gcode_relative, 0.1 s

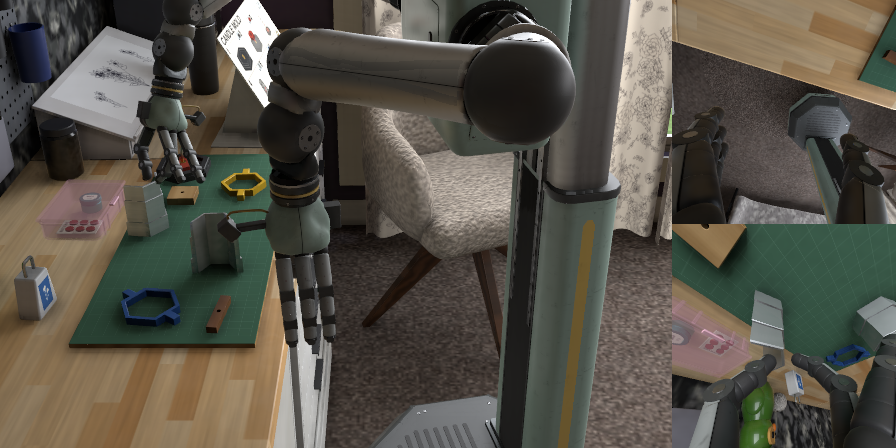R 585 -266 130, 27 33 -90, -66 74 8, 16, tips 0 -18 144, 23 102 129, 0 16 146, -23 100 132. L 379 340 215, 0 0 -100, 0 -100 0, 126, tips 0 76 145, 23 -74 147, 0 -74 147, -23 -74 147. Base. Camera 470 1270 841, -13 -86 -49, -99 17 -3

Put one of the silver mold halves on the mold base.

T1 G91 G1 X0.1 Y0.1 Z-3.5 A0.0 B0.0 C0.0 S16.3
